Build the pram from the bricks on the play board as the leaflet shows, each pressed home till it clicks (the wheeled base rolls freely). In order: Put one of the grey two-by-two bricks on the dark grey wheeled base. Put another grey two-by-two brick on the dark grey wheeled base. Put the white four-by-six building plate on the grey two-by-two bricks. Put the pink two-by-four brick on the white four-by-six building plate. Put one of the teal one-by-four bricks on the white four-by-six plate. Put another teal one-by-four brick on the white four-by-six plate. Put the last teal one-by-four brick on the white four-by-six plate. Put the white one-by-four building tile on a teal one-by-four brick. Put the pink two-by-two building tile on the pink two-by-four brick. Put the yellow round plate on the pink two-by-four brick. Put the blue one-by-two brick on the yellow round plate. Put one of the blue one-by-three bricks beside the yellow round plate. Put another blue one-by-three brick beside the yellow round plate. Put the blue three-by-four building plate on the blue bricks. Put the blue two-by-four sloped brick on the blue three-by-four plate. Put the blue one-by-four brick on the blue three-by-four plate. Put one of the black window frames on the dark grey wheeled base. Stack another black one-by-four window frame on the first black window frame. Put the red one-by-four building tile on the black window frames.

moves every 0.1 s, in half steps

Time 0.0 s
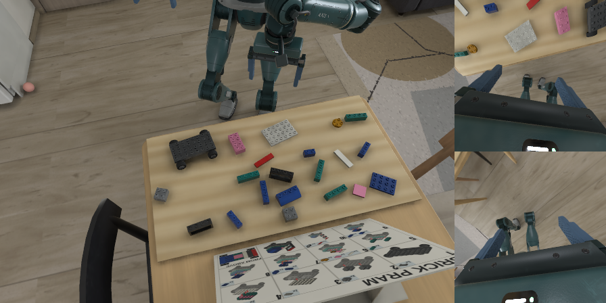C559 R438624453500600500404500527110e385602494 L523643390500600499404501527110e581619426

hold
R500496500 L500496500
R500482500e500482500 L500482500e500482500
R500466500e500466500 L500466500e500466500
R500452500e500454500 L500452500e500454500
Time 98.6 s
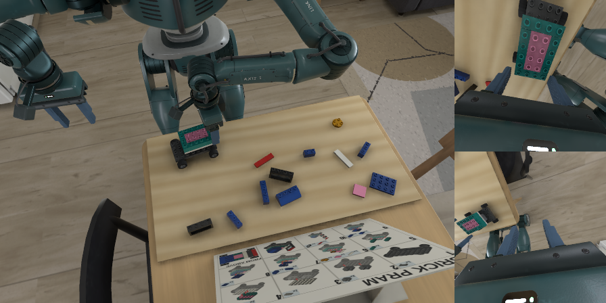C559 R405629349500600500401500485051e338586380 L479665366499600499466501594075e553611378

L550432492500498500500
L576454488500496500500
L592484485500494500510
L602508483502494499500
L604520485502494499500
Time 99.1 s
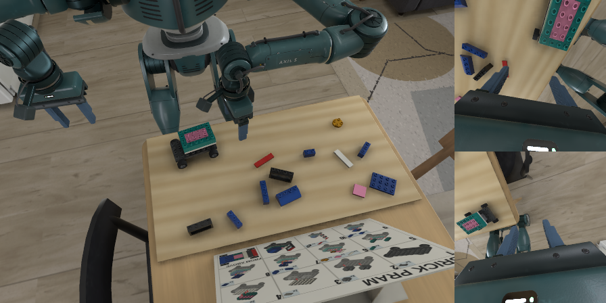C559 R405629349500600500401500485051e338586380 L497656363499600499463501593085e570605388

L606524482500492500500
L606524482500492500500
L606524482499492498500
L603526485499492498500
L603526485500492500500
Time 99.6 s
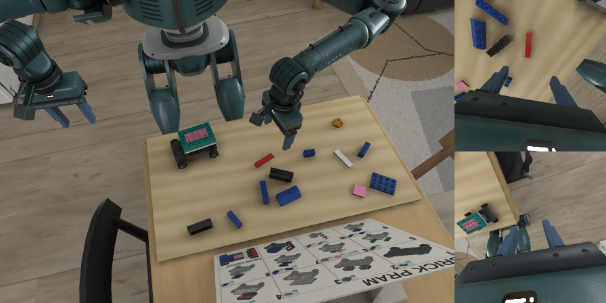C559 R405629349500600500401500485051e338586380 L525662358499600499456500590085e584604407

L604524485500492500500e529486556
L605524487499492498500
L603524485499492498500
L603526485500492500500
L602528483500494500500
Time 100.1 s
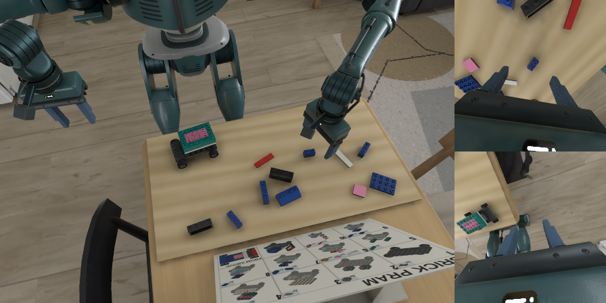C559 R405629349500600500401500485051e338586380 L552669354499600499450500587085e589602419

L597536483500494500500
L587542484
L564542490499496498500
L538536494
L514522498
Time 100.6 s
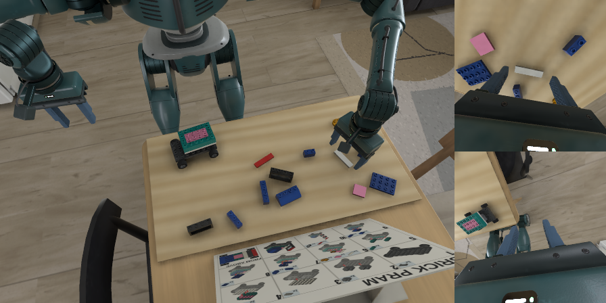C559 R406629349500600500401500485051e338586380 L574679350499600500446500584085e589604421

hold
hold
hold
L502504499
L504510501
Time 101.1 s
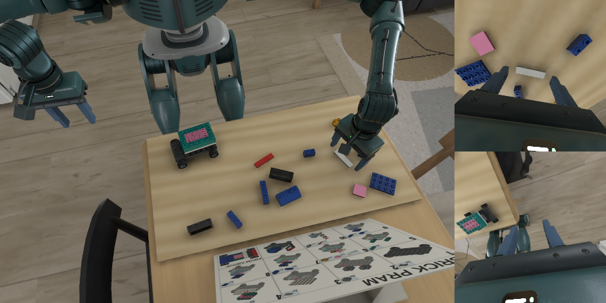C559 R405629349500600500401500485051e338586380 L575681350500600499446500584085e589605421

L503516501
L500518500
L500514500
L500508500
hold
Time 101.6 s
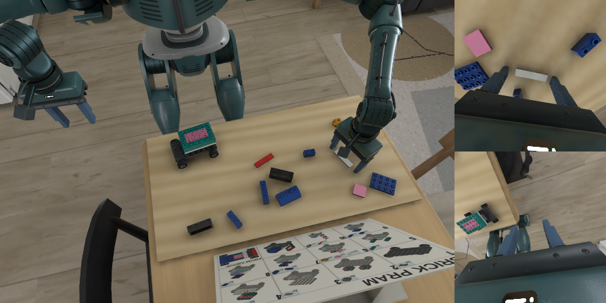C559 R405629349500600500401500485051e338586380 L576684350500600499446500584085e589606420

hold
L500500500500500500466
hold
hold
hold
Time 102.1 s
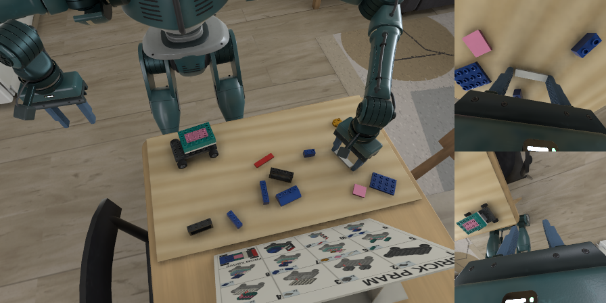C559 R405629349500600500401500485051e338586380 L576684350500600499446500584064e589606420

hold
hold
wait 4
L494484502
L482468502e504484505
L453456503500502500500e503478497
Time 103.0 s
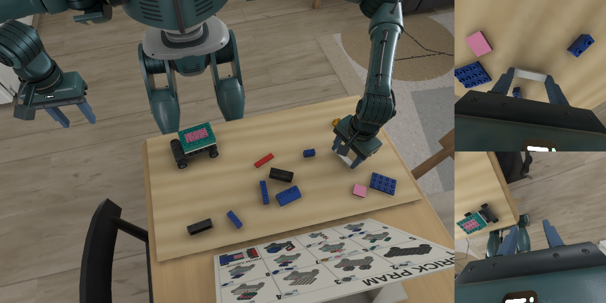C559 R406629349500600500401500485051e338586380 L574681350500600499446501584063e589604421

L423454504500504500500e499488492
L403462506500504500500e494500481
L394474505501504502500e491502471
L394482503501506502500
L391480502500508500500
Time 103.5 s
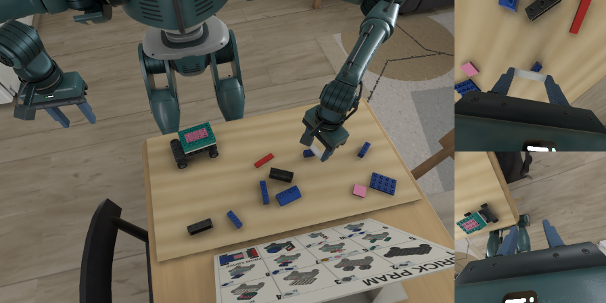C559 R405630349500600500401500485051e338586380 L549672352500600499450501586063e587603415

L391480506500506500500
L391480506500506500500
L391480508501508502500
L393480508501508502500
L396482509500506500500e456504437
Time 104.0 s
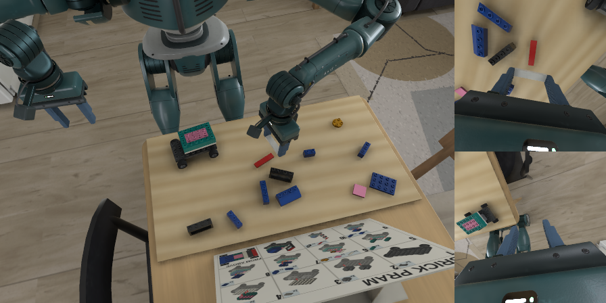C559 R405629349500600500401500485051e338586380 L520667354500600499455501590063e579607400

L396482509500506500500
L394482510500508500500
L393480508501508502500
L392480506501506502500
L395482507500506500500
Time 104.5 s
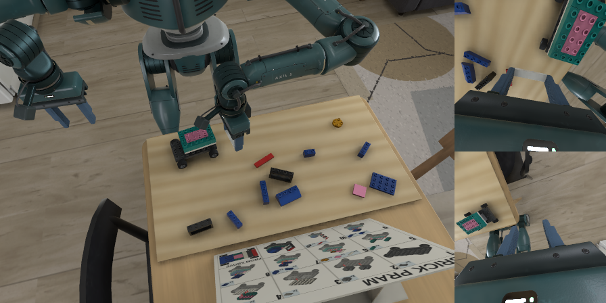C559 R405630349500600500401500485051e338586380 L495662356500600499461501592063e562608383

L392482506500506500500
L390482504500506500500e407492446
L396490505
L403502506501504502500
L430516506
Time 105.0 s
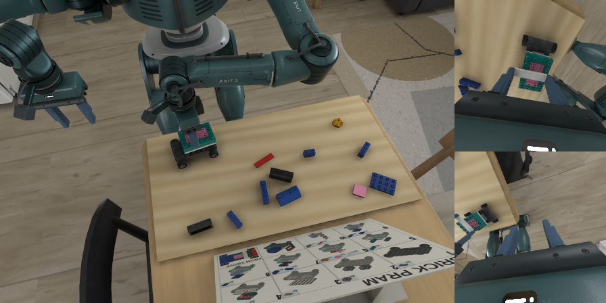C559 R405630349500600500401500485051e338586380 L464659358500600500465500594063e537608370

L461526502
L484522501498500501500
L494512500
L499506498
L499506498
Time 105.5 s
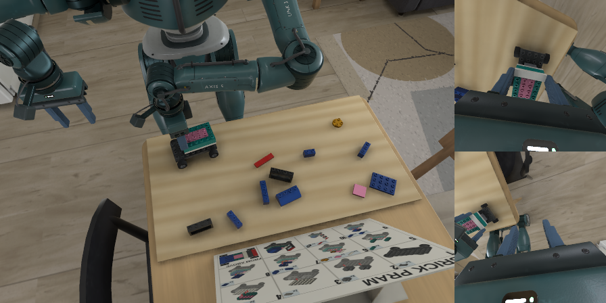C559 R405629349500600500401500485051e338586380 L458663358499600499466501594063e532611369

hold
hold
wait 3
L507500502
L512500504
hold
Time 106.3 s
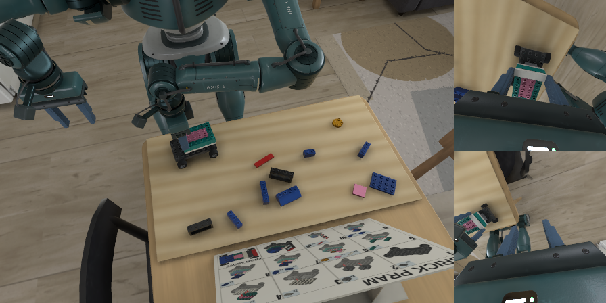C559 R405630349500600500401500485051e338586380 L459663358499600499466501594063e534611370

hold
L500504500
L500506500
L500508500
L500508500
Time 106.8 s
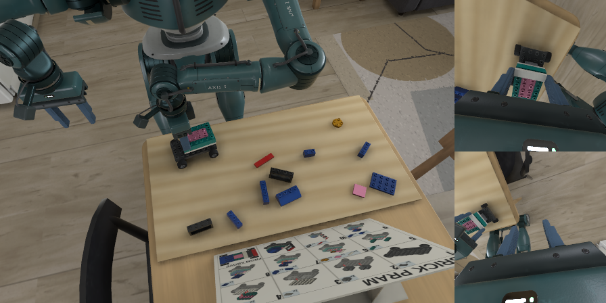C559 R405629349500600500401500485051e338586380 L460664358499600499466501594063e534611370

L501508502
hold
hold
hold
hold
L501504502
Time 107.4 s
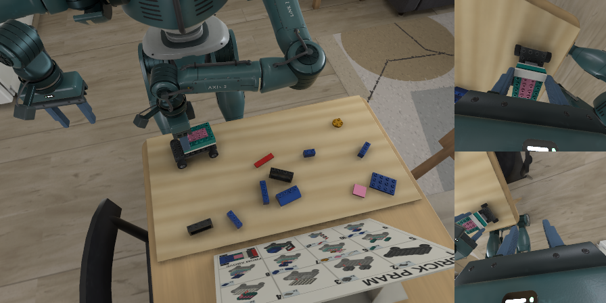C559 R405630349500600500401500485051e338586380 L460664358499600499466501594063e534611370

L501498502
hold
L498498501
L498502501
L498506501
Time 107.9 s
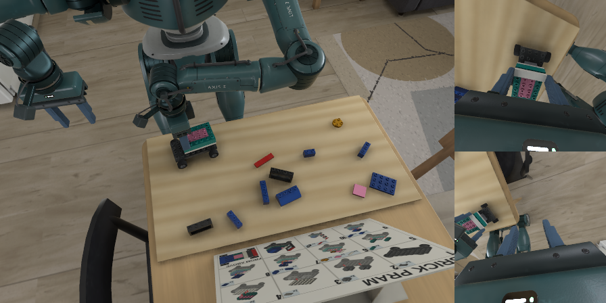C559 R405629349500600500401500485051e338586380 L460664359499600499466501594063e534611370

L500508500
L501508502
L501510502
hold
L501508502
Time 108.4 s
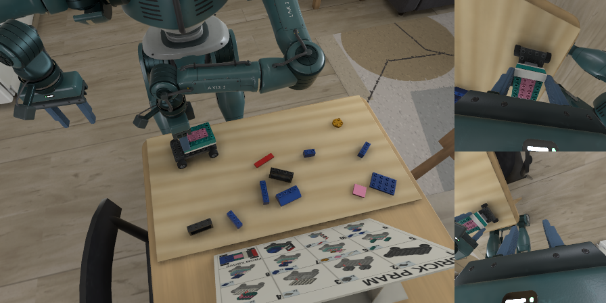C559 R405629349500600500401500485051e338586380 L459665359499600499466501594063e534612370

hold
hold
hold
L501512502
L499514503
L499516503
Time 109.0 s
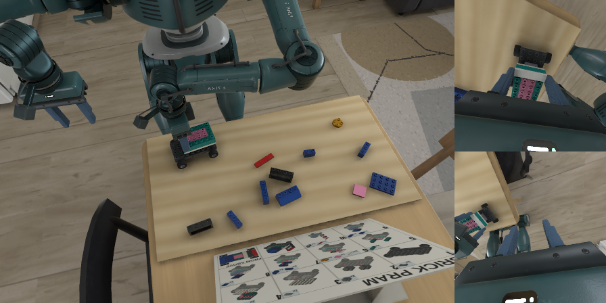C559 R405629349500600500401500485051e338586380 L459665358499600499466501594063e533612370

L499516503
L501516504
hold
hold
hold
hold
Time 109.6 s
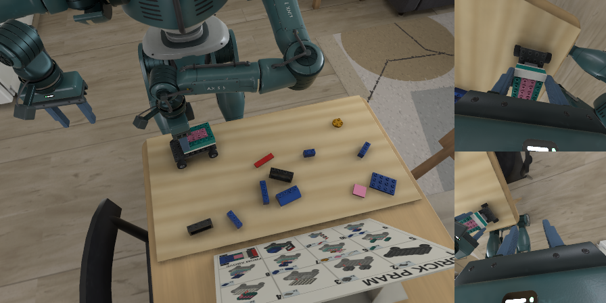C559 R405629349500600500401500485051e338586380 L459665358499600498466501594063e533612370

L501510504
L503502503
hold
L501500502502500499514
L499500503502500499513
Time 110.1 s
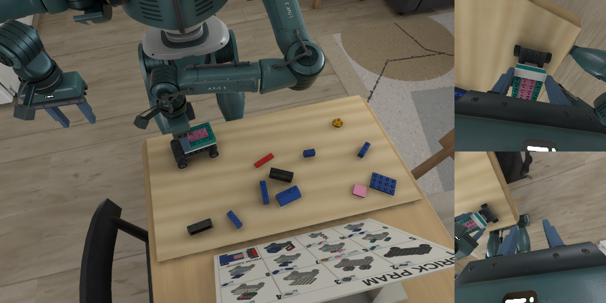C559 R405629349500600500401500485051e338586380 L460665359500600499466501594067e534612370

hold
hold
L501496497
L504482499
L511466496500502500500
